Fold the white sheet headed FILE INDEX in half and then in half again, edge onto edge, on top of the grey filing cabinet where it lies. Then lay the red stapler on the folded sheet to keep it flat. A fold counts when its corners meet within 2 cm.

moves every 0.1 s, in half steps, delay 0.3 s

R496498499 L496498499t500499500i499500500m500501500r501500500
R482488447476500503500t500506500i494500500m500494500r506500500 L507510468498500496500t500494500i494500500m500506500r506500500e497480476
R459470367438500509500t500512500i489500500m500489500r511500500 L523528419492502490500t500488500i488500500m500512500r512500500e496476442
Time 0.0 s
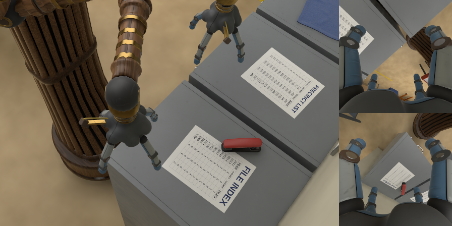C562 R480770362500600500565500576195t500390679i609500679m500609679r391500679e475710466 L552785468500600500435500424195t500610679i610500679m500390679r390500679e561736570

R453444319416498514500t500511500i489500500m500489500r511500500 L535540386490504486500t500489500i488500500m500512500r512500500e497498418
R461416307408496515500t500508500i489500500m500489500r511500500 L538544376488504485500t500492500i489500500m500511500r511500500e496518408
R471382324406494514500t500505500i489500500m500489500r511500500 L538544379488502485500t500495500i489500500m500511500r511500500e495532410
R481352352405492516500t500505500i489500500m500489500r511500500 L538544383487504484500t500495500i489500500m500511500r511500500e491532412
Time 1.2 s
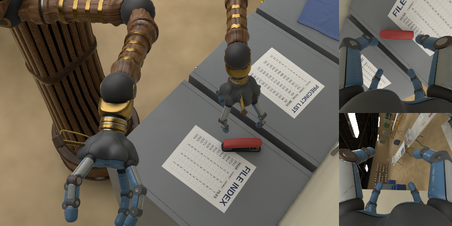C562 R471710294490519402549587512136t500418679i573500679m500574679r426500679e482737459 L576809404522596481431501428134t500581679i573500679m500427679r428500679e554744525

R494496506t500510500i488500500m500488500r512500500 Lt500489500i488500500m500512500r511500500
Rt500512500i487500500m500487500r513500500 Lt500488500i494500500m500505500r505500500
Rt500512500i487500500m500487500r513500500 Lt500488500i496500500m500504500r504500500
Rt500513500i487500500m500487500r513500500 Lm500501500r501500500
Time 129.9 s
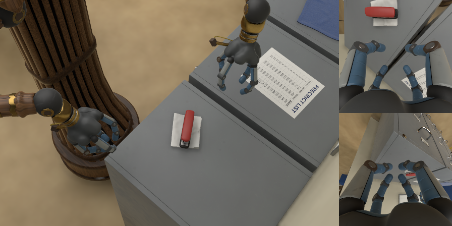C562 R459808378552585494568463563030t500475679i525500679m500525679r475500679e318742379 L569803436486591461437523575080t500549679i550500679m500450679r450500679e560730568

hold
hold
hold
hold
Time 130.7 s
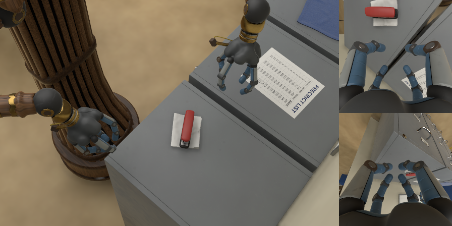C562 R459808378552585494568463563030t500475679i525500679m500525679r475500679e318742379 L569803436486591461437523575080t500549679i550500679m500450679r450500679e560730568

hold
hold
hold
hold
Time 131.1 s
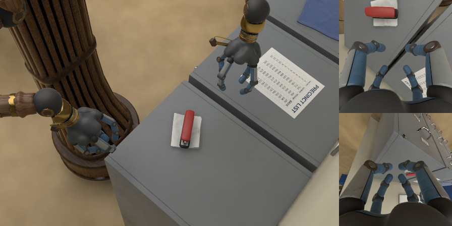C562 R459808378552585494568463563030t500475679i525500679m500525679r475500679e318742379 L568803436486591461437523575080t500549679i550500679m500450679r450500679e560730568

done
